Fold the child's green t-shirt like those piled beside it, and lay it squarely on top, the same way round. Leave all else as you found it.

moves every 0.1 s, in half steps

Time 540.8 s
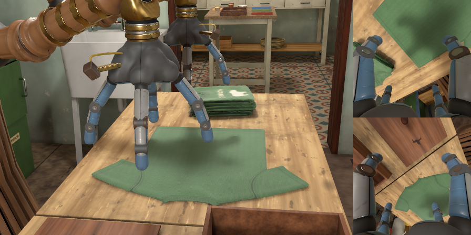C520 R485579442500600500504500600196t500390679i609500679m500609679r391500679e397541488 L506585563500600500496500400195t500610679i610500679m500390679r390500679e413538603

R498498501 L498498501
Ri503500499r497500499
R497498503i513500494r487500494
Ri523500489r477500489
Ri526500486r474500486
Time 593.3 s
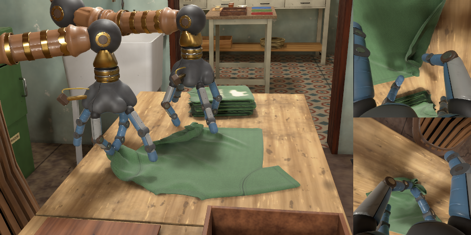C520 R457614508500600500547500588000t500488674i616500677m500507672r384500677e353541498 L509612555499600500406499465078t500549679i644500659m500451679r354500658e415537600

L500522500
L500520500
L498520501
L497518500
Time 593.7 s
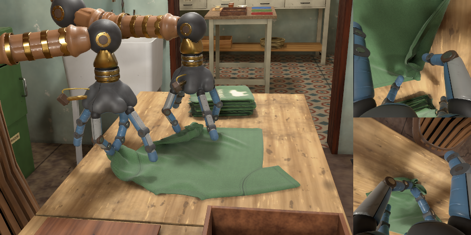C520 R457614508500600500547500588000t500488674i616500677m500507672r384500677e353541498 L509617555500600500406500465079t500550679i644500659m500450679r354500658e416537600

L496516501
L498508501
hold
hold
hold
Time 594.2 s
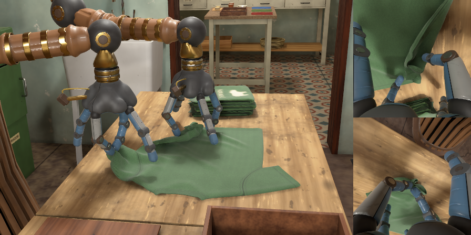C520 R457614508500600500547500588000t500488674i616500677m500507672r384500677e353541498 L509620555500600500406500465079t500550679i644500659m500450679r354500658e416537600

Lt500499500i502500498m500501500
Lt500490497i499500500m500514496r503500503
Lt500480493i496500503m500528490r507500506
Lt500476490i494500505m500534485r507500506
L498500501t500480492i494500505m500527487r508500506
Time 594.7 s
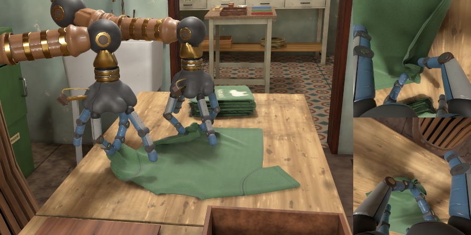C520 R457614508500600500547500588000t500488674i616500677m500507672r384500677e353541498 L509620555500600500406500465035t500530672i636500666m500476670r360500662e416537600

Lt500491498i495500504m500511497r508500506
L498500501t500497502i496500503m500501504r508500506
L498500501t500502504i496500502m500494507r508500505
Lt500500503i497500502m500496505r508500505
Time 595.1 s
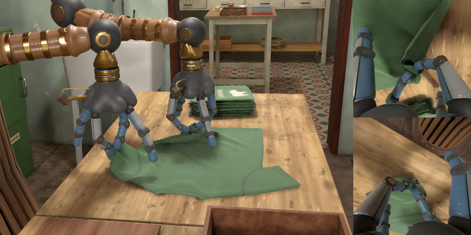C520 R457614508500600500547500588000t500488674i616500677m500507672r384500677e353541498 L509620555500600500406500465017t500522672i630500670m500485669r369500669e416537600

Lt500498503i498500501m500499504r508500505
L498500501t500498503i501500500m500499504r503500502
Lt500503503i507500495m500494504r492500495
Lt500508503i511500492m500488505r486500490
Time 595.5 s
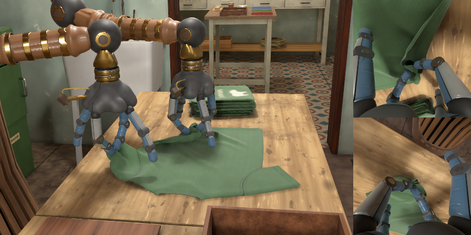C520 R457614508500600500547500588000t500488674i616500677m500507672r384500677e353541498 L509620555500600500406500465020t500521676i631500670m500481674r373500672e416537600

Lt500510503i510500492m500487505r486500490
Lt500507502i509500492m500491503r487500490
Li508500493r491500492
hold
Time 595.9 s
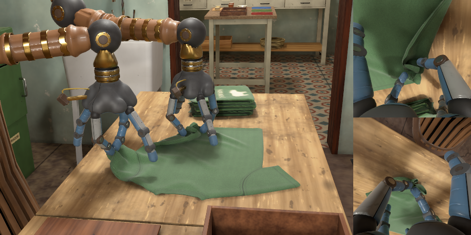C520 R457614508500600500547500588000t500488674i616500677m500507672r384500677e353541498 L509620555500600500406500465042t500531679i643500660m500469679r355500659e416537600

hold
Lt500499499m500501499
Lt500491496i497500503m500513494r497500498
Lt500483492i493500506m500524488r501500500
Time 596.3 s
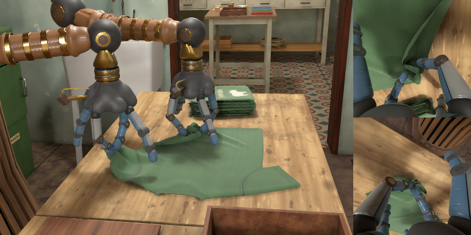C520 R457614508500600500547500588000t500488674i616500677m500507672r384500677e353541498 L509620555500600500406500465041t500530678i646500658m500470678r359500662e416537600

Lt500477488m500532481r504500503
Li492500506r508500506
L500498503t500490495i492500506m500513493r508500506
Li492500506r508500506
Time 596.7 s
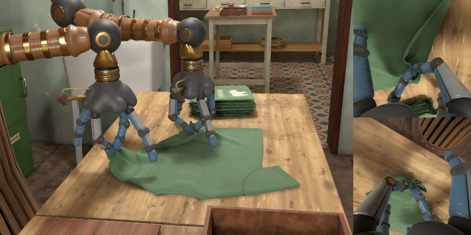C520 R457614508500600500547500588000t500488674i616500677m500507672r384500677e353541498 L509620555500600500406500465000t500513671i636500666m500493667r365500667e416537600

Lt500489494i492500505m500513493r508500505
Lt500484492i492500505m500516492r508500505
Lt500483492i492500505m500517492r507500504
L500498500t500481491i492500505m500519490r507500504
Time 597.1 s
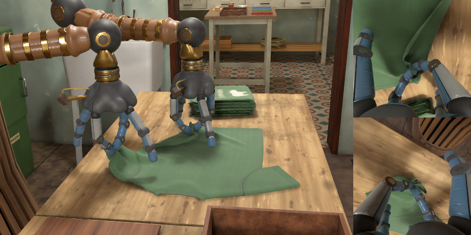C520 R457614508500600500547500588000t500488674i616500677m500507672r384500677e353541498 L509620555500600500406500465000t500514675i626500672m500495669r375500673e416537600

Lt500479488i494500503m500521487
L498500501t500479488i497500501m500520487r504500502
Lt500478487i498500500m500522486
L500500503t500477485i497500501m500524483r502500501
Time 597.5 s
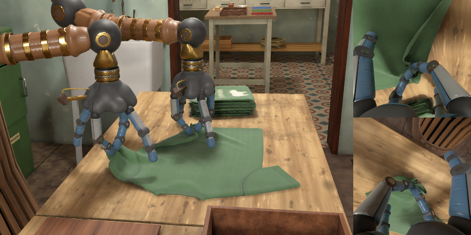C520 R457614508500600500547500588000t500488674i616500677m500507672r384500677e353541498 L509621555500600500406500465000t500512678i620500675m500494673r380500676e416537600

Li496500502m500526481r502500501
L500500500t500477484
hold
Lr501500500
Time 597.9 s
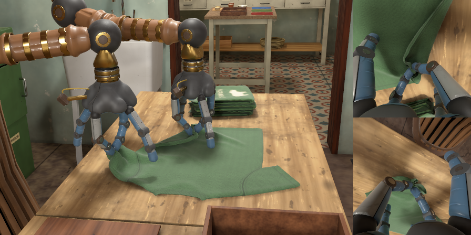C520 R457614508500600500547500588000t500488674i616500677m500507672r384500677e353541498 L510621555500600500406500465000t500512678i616500677m500494674r383500677e416537600

hold
Lr501500500
Lr502500500
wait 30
R498498501 L495490504500500497500
L492482506501500494500
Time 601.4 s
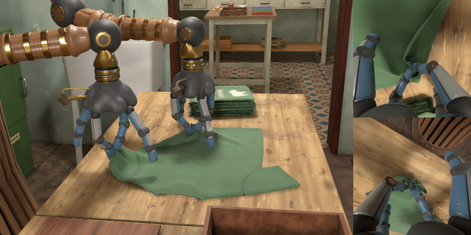C520 R457614508500600500547500588000t500488674i616500677m500507672r384500677e353541498 L510620555501600500406500465000t500512678i616500677m500494674r385500677e416537600

R498498504 L489478506502502493500
R500498503 L488476507502504493500
L488480510504504492500
R501498502 L486482511504502492500
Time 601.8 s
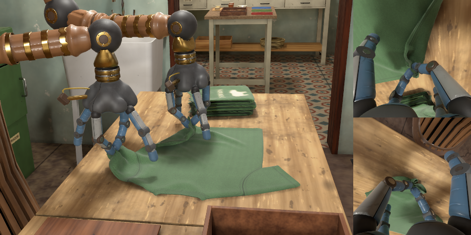C520 R457614508500600500547500588000t500488674i616500677m500507672r384500677e353541498 L507615557507600502406507467000t500512678i616500677m500494674r385500677e410539603

R501496502500498500500 L482486512504504489500
R500496503 L479488515504506486500
R500496503 L472488520506510485500
R503496503 L471488524506512482500
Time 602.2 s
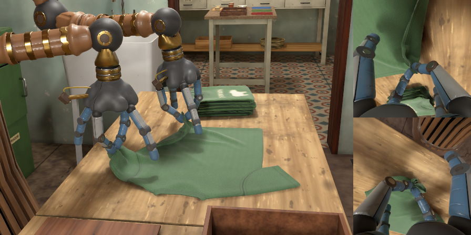C520 R458613509500600500546500589000t500488674i616500677m500507672r384500677e354541498 L503612561518598504405518473000t500512678i616500677m500494674r385500677e400542607

R503496503 L468492527505510481500
R501496504500498500500 L466496528505510481500
L466496525505510481500
R501496502 L469496523505512481500
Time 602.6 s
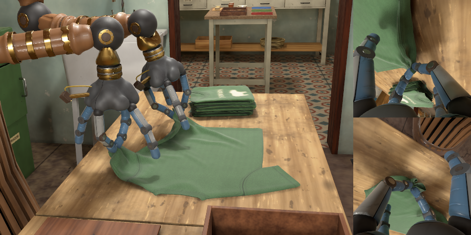C520 R458612509500600500546500589000t500488674i616500677m500507672r384500677e355541498 L497611566530595505407531480000t500512678i616500677m500494674r385500677e385543614

R503496500 L472500523504512483500
L474506522503510485500
R501498502500498500500 L475510520502510483500
L477512519502510483500
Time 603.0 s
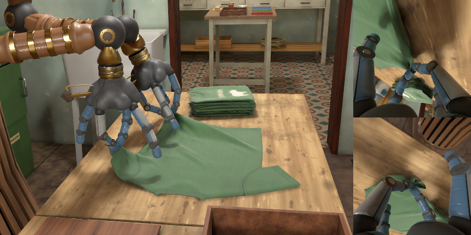C520 R459612509500600500545500589000t500488674i616500677m500507672r384500677e356541498 L492612571542590504410543489000t500512678i616500677m500494674r385500677e372543620

L478512518501510486500
R500498500 L479512515501510489500
R501498502 L482512512501508489500
L485510510502506490500
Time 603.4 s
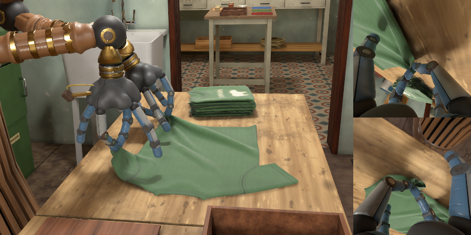C520 R459612510500600500545500589000t500488674i616500677m500506672r384500677e356541498 L488615574551586502414551497000t500512678i616500677m500494674r385500677e363541625

L492504506501504494500
hold
hold
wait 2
L497500500
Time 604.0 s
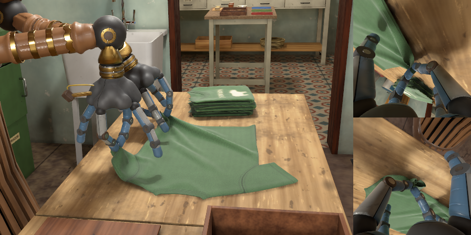C520 R459612510500600500545500589000t500488674i616500677m500506672r384500677e356541498 L488615575553585501415553498000t500512678i616500677m500494674r385500677e361541626

L499500498
L500500500
hold
hold
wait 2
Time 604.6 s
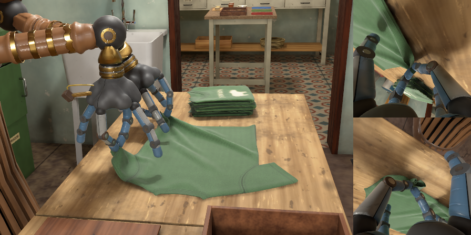C520 R459612510500600500545500589000t500488674i616500677m500506672r384500677e356541498 L488615575553585501415553498000t500512678i616500677m500494674r385500677e362541626

R504494499500498500500 L502498499500498503500
R512490495500496500500 L505496496501498507500
R518490493500496500500 L507496496500500510500
R521490493500496500500 L507496499500500513500
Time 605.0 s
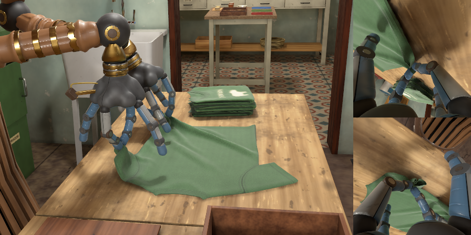C520 R463610508500600500543501591000t500488674i616500677m500506672r384500677e359542498 L489615574548588502412548497000t500512678i616500677m500494674r385500677e365542625

R522488495 L509496498499498514500
R523490494500496500500 L509494495499498514500
R525492492500494500500 L510496497498498517500
R525494492500494500500 L512498498500498518500
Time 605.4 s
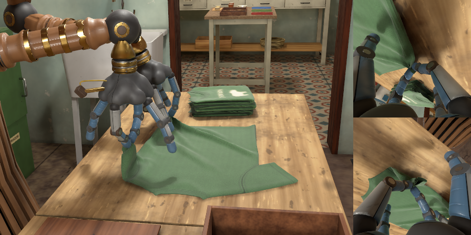C520 R468608507499600500539501592000t500488674i616500677m500506672r384500677e364543497 L491615574537593501407537495000t500512678i616500677m500494674r385500677e371543621

R531496493501494502500 L513498497499498521500
R534496490501494502500 L516500497499498524500
R536498491500492503500 L516500497499498524500
R535498492501492504500 L516498497499496524500
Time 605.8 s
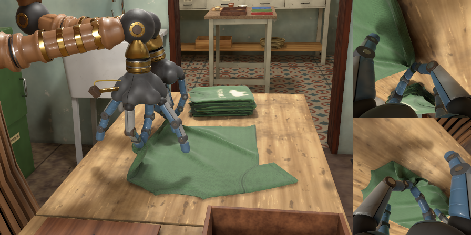C520 R476608505497600500534501594000t500488674i616500677m500506672r384500677e373543497 L494615573520598501402521494000t500512678i616500677m500494674r385500677e383543616

R533498493503492503500 L516496497498496525500
R532498492501492502500 L517498496498498525500
R532500492500490503500 L516498497499498524500
R532502492501490504500 L516498497498496523500
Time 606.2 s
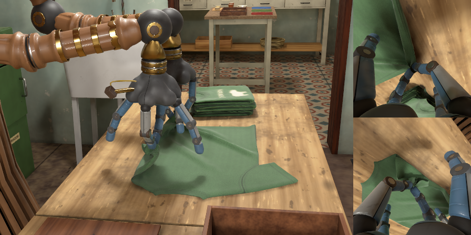C520 R484608503494600501527501596000t500488674i616500677m500506672r384500677e382543497 L498615572502600500400502491000t500512678i616500677m500494674r385500677e397542610

R532506492503490503500 L515498496498496523500
R532508492503490503500 L513500497498498523500
R529510491501490502500 L513502497497498521500
R526512491501490502500 L510502497498498520500
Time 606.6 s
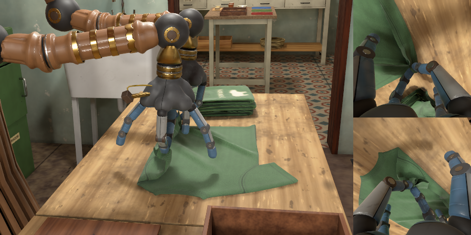C520 R490610502492600502520500598000t500488674i616500677m500506671r384500677e392542496 L500616571488599498401487490000t500512678i616500677m500494674r385500677e410539606

R523510494501490502500 L509504498500498518500
R525506495501492502500 L509504498498496517500
R522506495501494502500 L509502498497496513500
R522508495500494500500 L507502499499498511500
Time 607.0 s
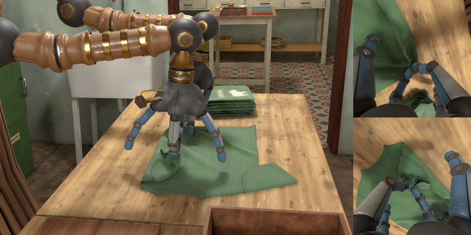C520 R496613500489599503514499599000t500488674i616500677m500506671r384500677e399541496 L502617570474597497404474487000t500512678i616500677m500494674r385500677e420536603

R517508496500494500500 L504502499499498511500
R513506497500496500500 L504500499498498510500
R510506497500496500500 L504500499498498507500
R509504498500496500500 L503502500498498507500
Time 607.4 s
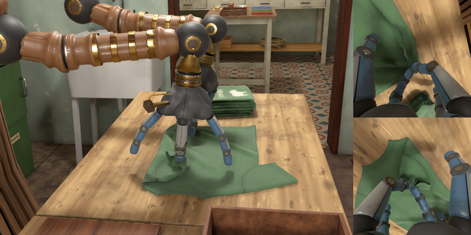C520 R500615499488599502510499600000t500488674i616500677m500506671r384500677e403540495 L503617570467594495407467486000t500512678i616500677m500494674r385500677e426533601

hold
hold
R498498501
hold
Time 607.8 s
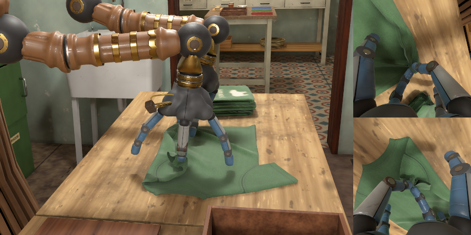C520 R500615499488599502510499600000t500488674i616500677m500506671r384500677e404540495 L503617570466594494407466486000t500512678i616500677m500494674r385500677e428533601

hold
hold
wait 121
R500500500 L503500500
R503502497502498499500 L507500499
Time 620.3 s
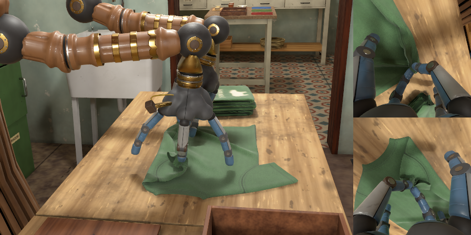C520 R500615499488599502510499600000t500488674i616500677m500506671r384500677e404540495 L504618570466594495407466486000t500512678i616500677m499494674r385500677e428532601

R505502496500498497500 L510500500
R505502496 L511500501
R503504497500498497500 L511500501
R504504499499498496500 L513500500
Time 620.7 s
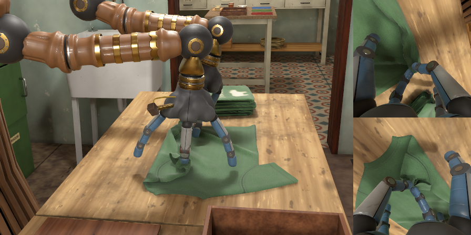C520 R502616498490599502508498600000t500488674i616500677m500506671r384500677e404540495 L506618570466594495407466486000t500512678i616500677m499494674r385500677e431531600

R503504500 L511500501
R503502503 L508500501t500479486m501523483
R501500502 L503500500500500497500t500482489i499500500m501518488
Rt500516490 L498498501501500494500t500485490m501515490r500500501
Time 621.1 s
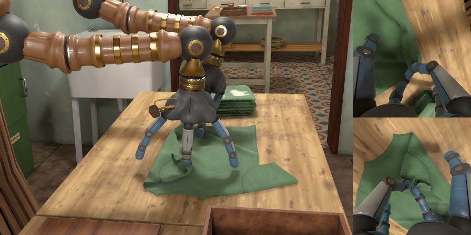C520 R503617498491600502508499600000t500488674i616500677m500506671r384500677e404540495 L509619569467594495407466486000t500512678i615500677m499494674r385500677e433530600

R497496500t500510494i508500496m500487492r492500496 L498496501502500493500t500489493i507500496m501509494r493500497
R497494503t500499500i521500489m500503501r480500489 L500496500502500493500t500498498i517500491m501498501r483500491
Rt500486504i524500486m500519507r480500488 L500496500501500494500t500508500i527500483m501487504r476500485
R498496501t500490504i521500485m500517507r484500489 L498498501501500494500t500505501i520500487m501489505
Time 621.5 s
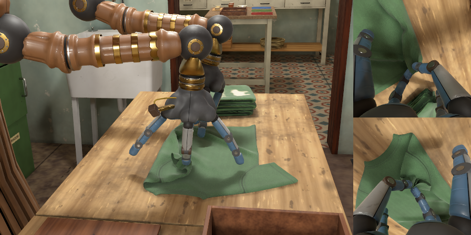C520 R503617498491600502508499600008t500484676i635500667m500511674r368500668e404540495 L509618569471596496405471486004t500514677i631500668m500490675r369500669e430531600

Rt500488504i508500493m500518506r486500489 L501498502501500494500t500510501i514500490m500485504
R497498500t500496501i506500495m500507502 L501498502501500494500t500504501i507500494m500494502r490500492
R496498501t500492500m500508500 L501496502501500494500t500507500m500492500
R496496501t500498500m500501500 L498496501501500494500t500502500m500498500
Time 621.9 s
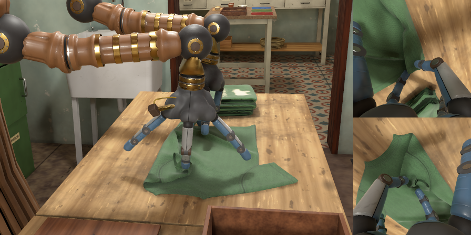C520 R503616498491600502508499600036t500472679i645500658m500527679r354500658e404540495 L510618570475597496404475485026t500523679i645500658m500477679r354500658e428533601

Rt500494500m500506500 L497498500502500493500t500507500m500493500r500500499
R500496500t500491500m500510500 L497498500502500493500t500508500m500492500r501500501
Rt500486500m500515500
Rt500489500m500512500 L500498500499500498500t500503500
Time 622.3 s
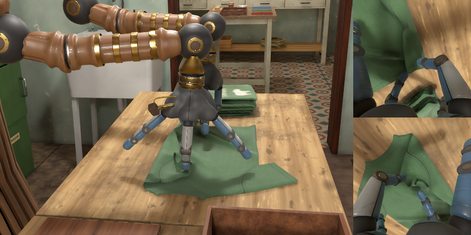C520 R503616498491600502508499600052t500464679i646500658m500535679r354500657e404540495 L510618570479598497403479485040t500531679i646500657m500470679r353500657e425534601

hold
hold
hold
hold
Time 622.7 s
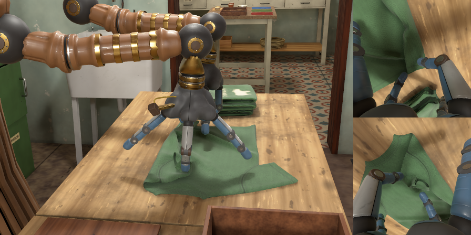C520 R503616498491600502508499600070t500455679i646500658m500544679r354500657e404540495 L510618569479598497403479485045t500533679i646500657m500468679r354500657e425534601

R504498499499502496500 L493490498500500497500
R513498500499504493500 L488482495m500499500
R517496499498506491500 L489478493500498497500
R520496496498508491500 L492476494501498494500
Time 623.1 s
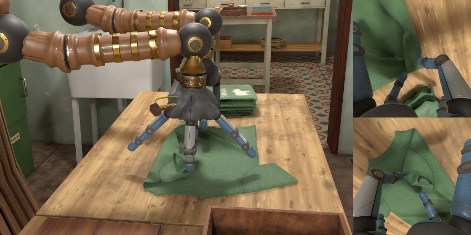C520 R506616497496600501511499599070t500455679i646500658m500544679r354500657e404540495 L509614568482598497403482484045t500533679i646500657m500467679r354500657e422535602

R526498497498510491500 L494476492501498494500
R527498496497510490500 L495478494502500496500t500501500m500499500
R530500496497508490500 L501478494502502496500
R533500496498508488500 L504478492501504494500t500502500m500499500
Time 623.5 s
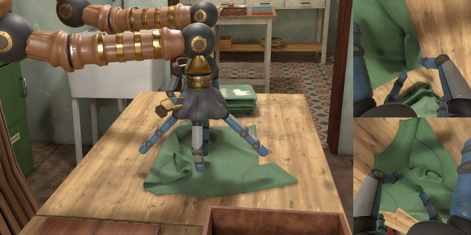C520 R513616496503600499518500598070t500455679i646500658m500544679r354500657e406540495 L509609567486599498402486485047t500533679i646500657m500466679r354500657e419536602

R539500494497506487500 L506476492501504494500
R543500493497504490500 L509476492501504494500m500499500
R546502493497504490500 L514480491501506494500
R549502493498504488500 L516488492501508494500t500501500m500498500
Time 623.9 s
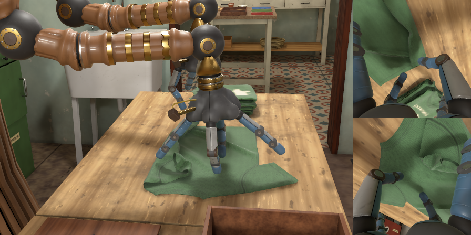C520 R524617494511599497522501598070t500455679i646500658m500544679r354500657e411538495 L512605565490600499401490489049t500535679i646500657m500466679r354500657e420536601

R548500492 L520492489501512494500
R546498490499502496500 L521494488501516494500t500502500
R550498488 L527494486501516494500m500499500
R553498485 L533494483499516496500m500499500
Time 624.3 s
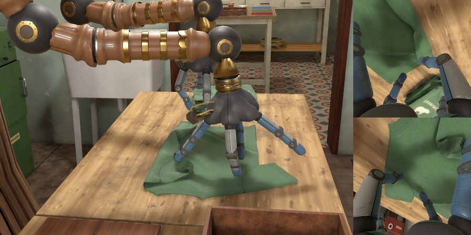C520 R534617492513599497523500597070t500455679i646500658m500544679r354500657e420535494 L517604562494600500400494499052t500536679i646500657m500464679r354500657e423534600

R553498485 L534494482499516496500m500499500
R550502488 L536494481499516493500t500501500m500499500
R545500489 L536494484499516493500m500499500
R540498488 L534496488499516496500
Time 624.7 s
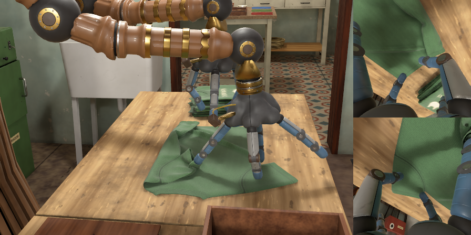C520 R547618489513599497523500597070t500455679i646500658m500544679r354500657e433528493 L526603557498600500401498513055t500537679i646500657m500463679r354500657e430531597

R536496491 L531498490499516496500
R532496495 L529498491499516496500
R524490498500494500500 L526500494500514497500
R517484502498486501500 L525500492499512498500
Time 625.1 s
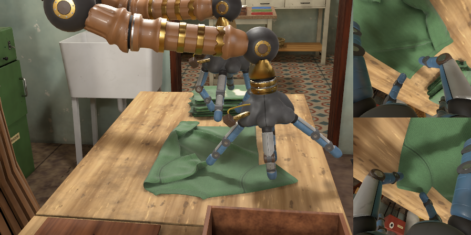C520 R554617487513599497520500598070t500455679i646500658m500544679r354500657e442523492 L533604555499600500403499525055t500537679i646500657m500463679r354500657e436527595

R514472504497482503500 L522502492499512498500
R509462508498478504500 L522502495499512498500
R506464508498476504500 L522504495499512498500
R504474507498476504500 L521504493499512498500
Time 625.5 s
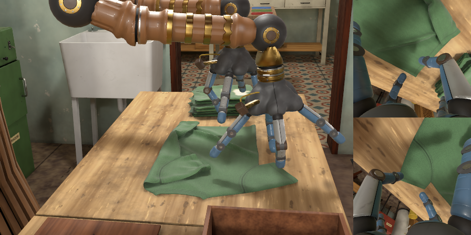C520 R556611488511599497505502600070t500455679i646500658m500544679r354500657e445520491 L538605554499600500405500532055t500538679i646500657m500463679r354500657e442524594

R499484506498478504500 L518506493500512500500
R497490503501478504500 L519506495500510500500
R497494503501478504500 L516506497499510498500
R494494502498480504500 L513504497499510498500
